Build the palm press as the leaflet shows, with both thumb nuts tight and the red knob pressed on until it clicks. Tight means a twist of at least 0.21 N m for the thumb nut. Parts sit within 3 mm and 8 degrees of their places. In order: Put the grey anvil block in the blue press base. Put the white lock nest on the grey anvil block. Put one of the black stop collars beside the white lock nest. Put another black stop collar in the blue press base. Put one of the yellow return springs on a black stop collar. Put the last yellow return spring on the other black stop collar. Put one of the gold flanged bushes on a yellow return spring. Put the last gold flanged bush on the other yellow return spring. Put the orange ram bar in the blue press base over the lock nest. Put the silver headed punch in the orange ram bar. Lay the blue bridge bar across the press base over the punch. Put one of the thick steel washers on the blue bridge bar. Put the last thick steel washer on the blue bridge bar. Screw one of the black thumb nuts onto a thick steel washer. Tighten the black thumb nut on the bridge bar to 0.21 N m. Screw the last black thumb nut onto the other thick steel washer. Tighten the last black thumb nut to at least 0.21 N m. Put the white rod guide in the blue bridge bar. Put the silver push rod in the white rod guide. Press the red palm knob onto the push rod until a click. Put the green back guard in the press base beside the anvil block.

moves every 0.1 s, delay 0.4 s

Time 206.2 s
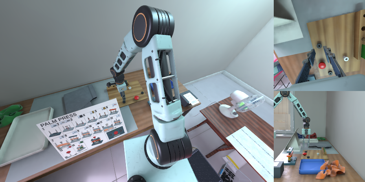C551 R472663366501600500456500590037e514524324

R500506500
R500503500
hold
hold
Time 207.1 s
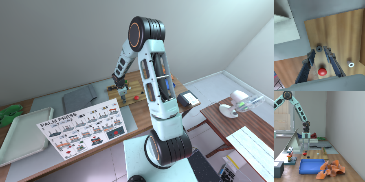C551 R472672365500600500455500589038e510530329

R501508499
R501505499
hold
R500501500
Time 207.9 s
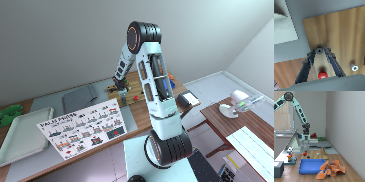C551 R472678365500600500455500589038e508533332

hold
hold
hold
hold
R500496500
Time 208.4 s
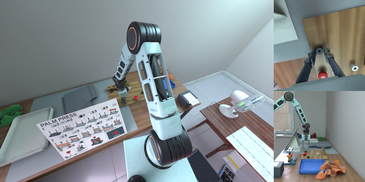C551 R472678365500600500455500589029e508533332

R500490500
R500482499
R500473499
R501463500
R503454501
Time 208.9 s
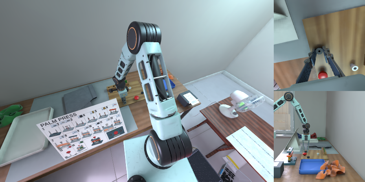C551 R472677365500600500455500589028e508533331

R511454500
R520458500499501500500
R530465501
R539472502
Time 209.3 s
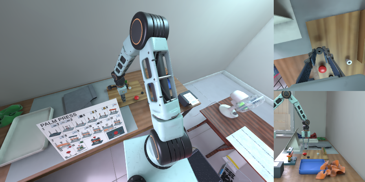C551 R472668365500600501455500589028e513525326

R544481502
R547487501
R549492502500501499500
R550494503
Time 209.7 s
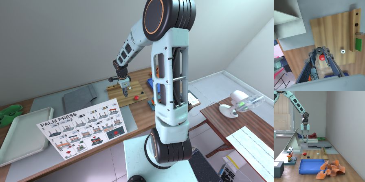C551 R478649365500600501455499589028e522515315

R549494504
R549494503499501500500
R549494503
R549494503500501499500
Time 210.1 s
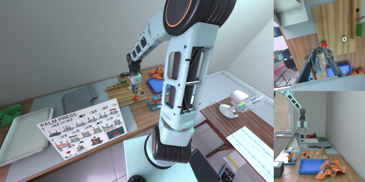C551 R500641367500600500456500590028e532510308

R548493502
R548493501
R549493501500501500500
R550493501
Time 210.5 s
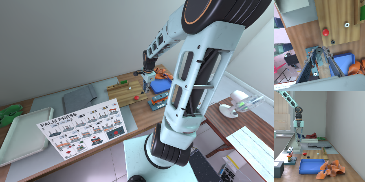C551 R522638368499600500457500590028e540508303

R546495501
R542498501500501499500
R533507501
R523516500
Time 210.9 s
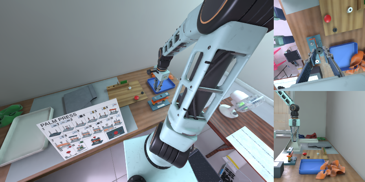C551 R543635369500600500458500591028e546508300

R512520501
R505520500
R501517500
R499512500
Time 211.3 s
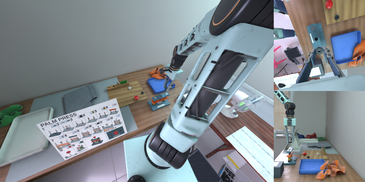C551 R561635370500600500459500591028e552509300

R499508500
R500504499
R500502500
hold
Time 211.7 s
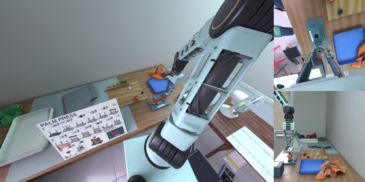C551 R565643370500600500459500591028e555512305

R500500500
hold
hold
hold
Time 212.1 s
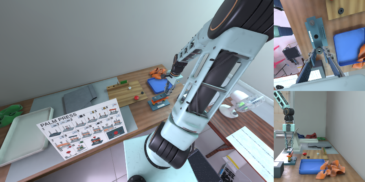C551 R564646370500600500459500591028e556513306

R501500500
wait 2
R500501500
hold
R500501500
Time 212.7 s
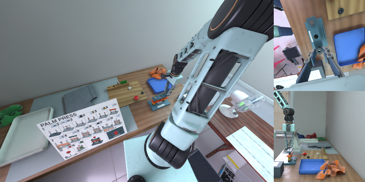C551 R565646370500600500459500591028e556513306

R500501500
R500501500
R500501500
hold
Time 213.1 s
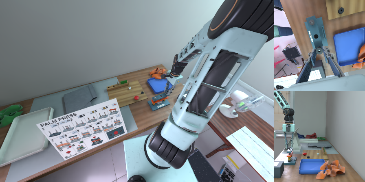C551 R565646370500600500459500591028e556513306

R500501500
hold
R500502500
hold
hold
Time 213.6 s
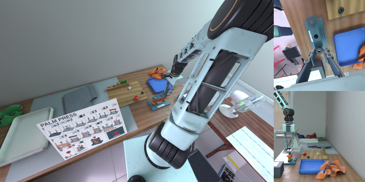C551 R565646370500600500459500591028e556513306

hold
hold
hold
hold
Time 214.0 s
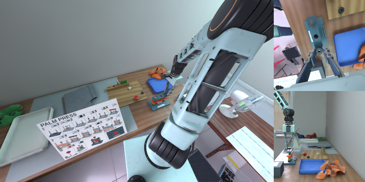C551 R565647370500600500459500591028e556514307

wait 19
R500500500500503500500
R500500500500509500500
R500500500500514500500
R500499500500515500500
R500499500500515500500
R500500500500515500500
R500500500500515500500
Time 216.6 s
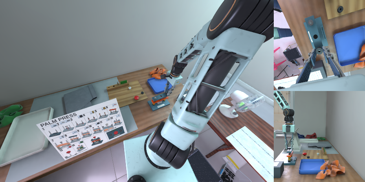C551 R565647370500600500465500594028e556514307

R500500500500516500500
R500500500500515500500
R500500500500515500500
R500500500500515500500
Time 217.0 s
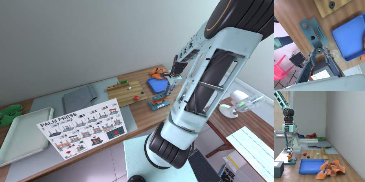C551 R565647370500600500487500599028e554513307

R500500500500515500500
R499500500500515500500
R500501500500515500500
R500501500500515500500
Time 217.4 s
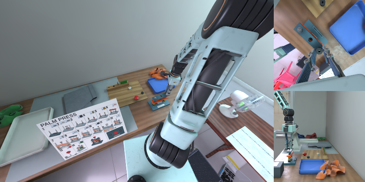C551 R566647370500600500511500599028e553513308

R500500500500515500500
R500499500500515499500
R500500500500515500500
R500500500500512500500
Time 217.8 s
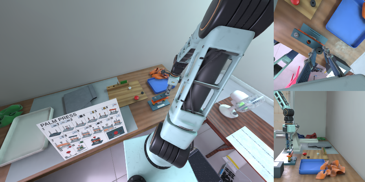C551 R566647370500600500531500595028e551513308

R500500500500506500500
hold
hold
R500500500500502500500
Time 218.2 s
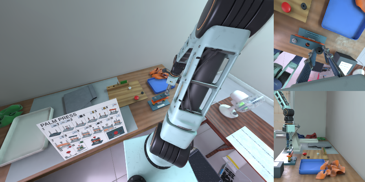C551 R567647369500600500554500584028e549513309

R500500500500515500500
R500500500500530500500
R500500500500536500500
R500500500500538500500
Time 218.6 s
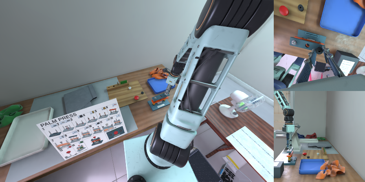C551 R567647369500600500559500581028e549513309

R499500500500538500500
R499500500500538500500
R500500500500538500500
R500500500500538500500
